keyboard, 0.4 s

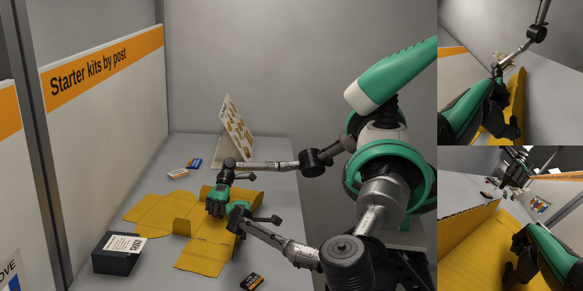R 6 797 1210, -11 93 -36, -26 -37 -89, 7, tips 11 17 107, 20 35 72, 6 44 74, -10 40 66, -21 39 60. L 81 707 1054, 3 91 42, -5 42 -91, 8, tips 16 -16 107, 20 -35 72, 6 -43 74, -10 -40 66, -21 -39 60. Base. Camera 809, 0 38 92, 100 0 0

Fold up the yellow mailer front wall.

R> a6 r15 w3 e1 L> d2 f1 w24 k1 q13
